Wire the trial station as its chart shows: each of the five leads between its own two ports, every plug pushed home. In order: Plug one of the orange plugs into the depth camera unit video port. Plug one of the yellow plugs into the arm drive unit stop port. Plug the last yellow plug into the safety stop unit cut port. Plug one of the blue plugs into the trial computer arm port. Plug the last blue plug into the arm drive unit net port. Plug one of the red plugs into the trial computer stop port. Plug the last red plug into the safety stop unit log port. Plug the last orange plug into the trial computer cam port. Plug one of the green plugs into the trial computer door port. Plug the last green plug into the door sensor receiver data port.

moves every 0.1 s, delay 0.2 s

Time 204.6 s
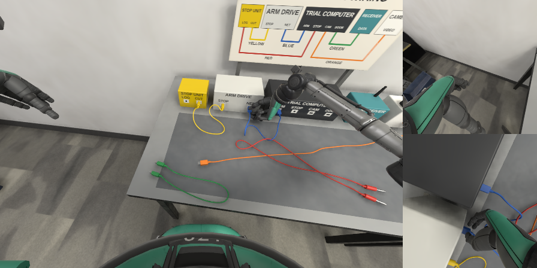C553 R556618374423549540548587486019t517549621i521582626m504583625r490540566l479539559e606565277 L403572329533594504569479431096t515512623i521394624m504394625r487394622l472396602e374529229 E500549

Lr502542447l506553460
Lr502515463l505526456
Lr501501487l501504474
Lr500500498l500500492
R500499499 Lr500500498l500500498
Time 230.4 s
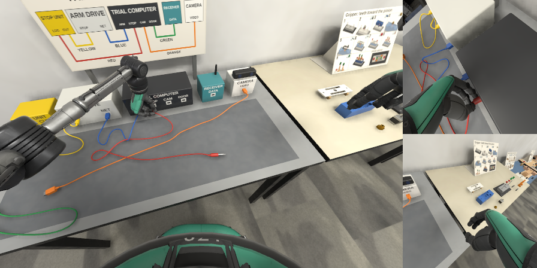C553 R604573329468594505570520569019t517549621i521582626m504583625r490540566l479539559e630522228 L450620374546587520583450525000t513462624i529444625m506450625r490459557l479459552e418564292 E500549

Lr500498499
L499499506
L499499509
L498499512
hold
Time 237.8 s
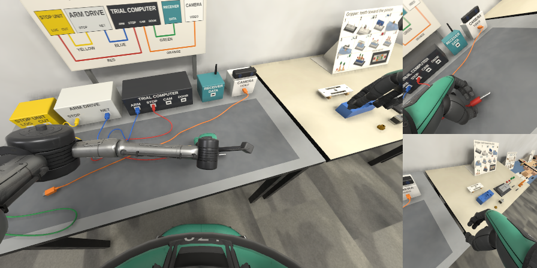C553 R604573328468594505570520569019t517549621i521582626m504583625r490540566l479539559e630522227 L513628324509600501506500400020t515470624i524436626m506435625r490460566l478461560e425569292 E500549

Lt500496500i500506500m500504501
Lt500501500i500501500m500504501
Lt500501500m500505500
Lm500505500
Lm500505500
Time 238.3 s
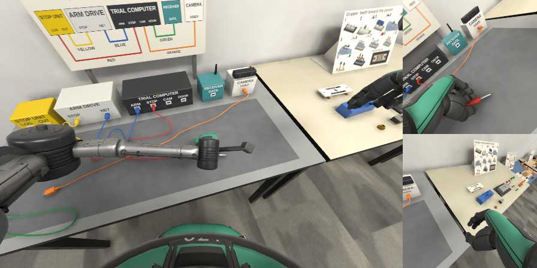C553 R604573328468594505570520569019t517549621i521582626m504583625r490540566l479539559e630522227 L513628324509600501506501400011t515467625i524441626m506440625r490460566l478461560e425569292 E500549

Lt500498499i500502499m500499500
Lt501490497i499505498m500502498r500500499l500500499
Lt501483494i498508497m499506497r500500497l501500497
Lt502479493i498510497m499509497
Lt502481494m499509497r500500497l501499497
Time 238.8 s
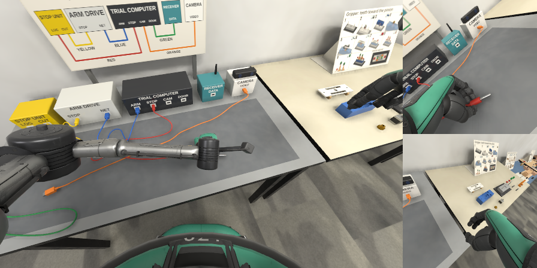C553 R604573328468594505570520569019t517549621i521582626m504583625r490540566l479539559e630522227 L513628324509600501506500400009t515467624i524442625m506443624r490460566l478461560e425569292 E500549

Lm500508497r500500497l501500498
L499500499t502481493l500500498
L499493499i498511496m500509496r500500497l500500498
L498484500498498500500
L491474503495492500500r500499497l500499498e497489505
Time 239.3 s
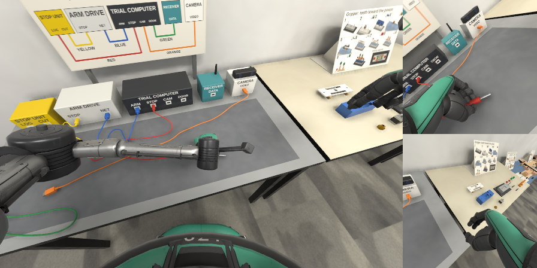C553 R604573328468594505570520569019t517549621i521582626m504583625r490540566l479539559e630522227 L513628324509600501506500400007t515464624i524442626m506443625r490460561l479461555e425569292 E500549

L483468506491485500500
L475470509487479499500
L469475510485474498500r499499498l500499498
L466479510484472497500
L465483510484473495500
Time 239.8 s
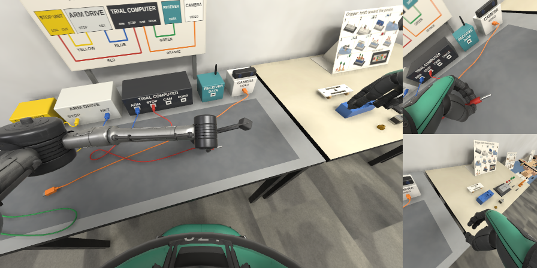C553 R604573329468594505570520569019t517549621i521582626m504583625r490540566l479539559e630522227 L507615325511599490526488404006t515464624i524442626m507443625r490459558l479459553e423565294 E500549

L464489510484473493500r500498499e481497491
L462495510485473492500e478498488
L461498510486473490500e475501484
L460501509488473489500e473502481
L460501509490473488500
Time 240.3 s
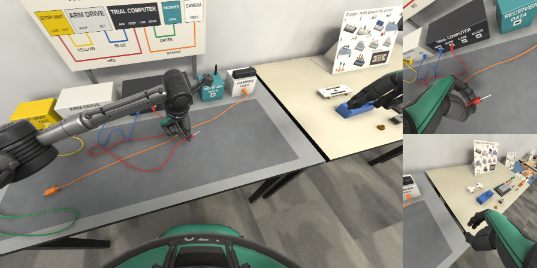C553 R604573329468594505570520569019t517549621i521582626m504583625r490540566l479539559e630522227 L489607330531591472564458436006t515464624i524442626m507443625r490457556l478459551e413564289 E500549

L460501509491473486500
L460501508492473485500
L459502507494473484500
L456505508497474484500
L455508508498475484500
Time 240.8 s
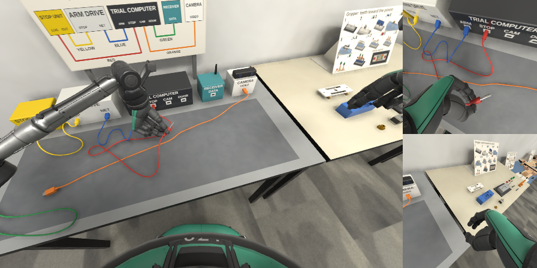C553 R604573328468594505570520569019t517549621i521582626m504583625r490540566l479539559e630522227 L469607335565573481571432482006t515464624i524442626m507443625r490457556l478459551e398564277 E500549

L459509507500480487500
L465510506501485490500
L476507504501490494500
L486504503500494497500
L494502501
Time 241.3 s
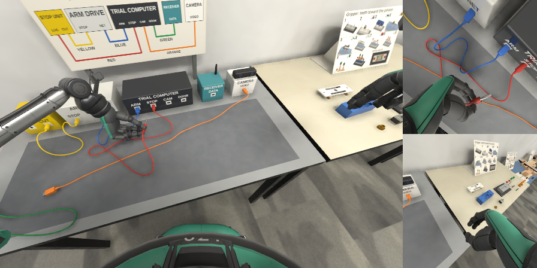C553 R604573329468594505570520569019t517549621i521582626m504583625r490540566l479539559e631522227 L448610340584553510552415510006t515464624i524442626m507443625r490457556l478459551e386561260 E500549

hold
L500500500
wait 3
B500503501
B500509503
B499517505
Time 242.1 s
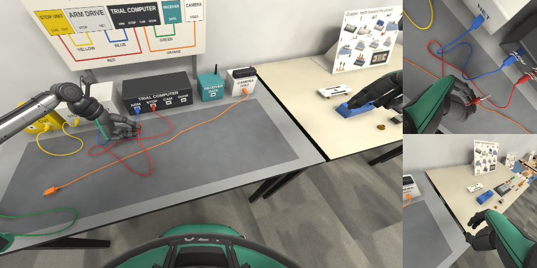C553 R604573328468594505570520569019t517549621i521582626m504583625r490540566l479539559e630522227 L444612341585551514549414513006t515464624i524442626m507443625r490457556l478459551e384561258 E500549

B499526508
B498534511
B498541513
B498546514
B498551516
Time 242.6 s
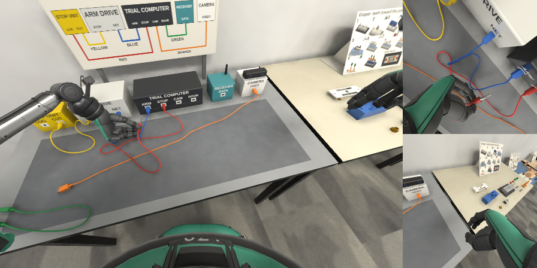C553 R604573328467594505570521569019t517549621i521582626m504583625r490540566l479539559e630522227 L444611341585551514549414513006t515464624i524442626m507443625r490457556l478459551e384561258 E500549

B497555517
B497558518
B497559518
B497559519
B497557518
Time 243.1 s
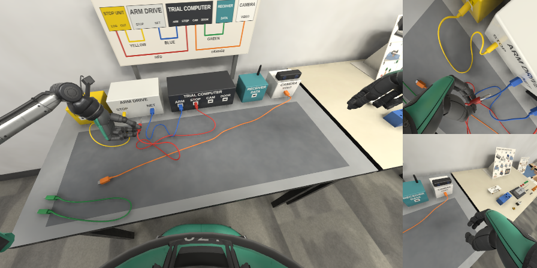C553 R604573328467594505570521569019t517549621i521582626m504583625r490540566l479539559e630522227 L444612341585551514549414513006t515464624i524442626m507443625r490457556l478459551e384561258 E500549

B497554517
B497550516
B497545514
B498539512
B499533510
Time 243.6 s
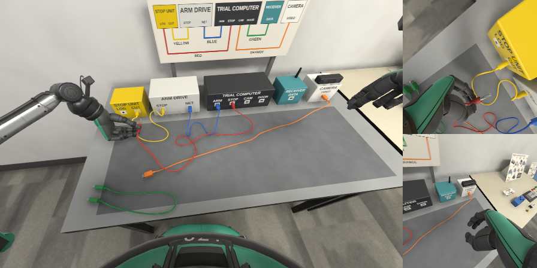C553 R604573328468595505570520569019t517549621i521582626m504583625r490540566l479539559e631522227 L444612341585550514549414513006t515464624i524442626m507443625r490457556l478459551e385561258 E500549

B499525508
B499516505
B500507503
hold
hold
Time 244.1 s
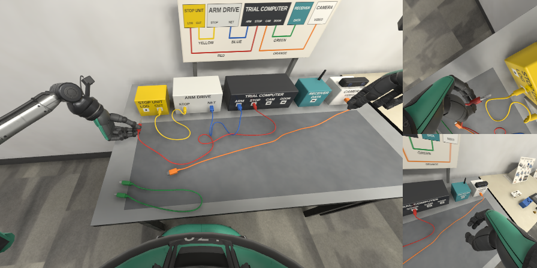C553 R604573328468595505570520569019t517549621i521582626m504583625r490540566l479539559e632522227 L444612341585550514549414513006t515464624i524442626m507443625r490457556l478459551e386561258 E500549

hold
hold
hold
hold
hold
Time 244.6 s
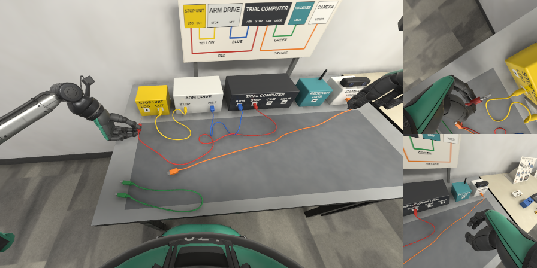C553 R604573328468594505570520569019t517549621i521582626m504583625r490540566l479539559e630522227 L444612341585551514549414513006t515464624i524442626m507443625r490457556l478459551e384561258 E500549

L501510503
L500519506
L499518506
L499511504
L500505502
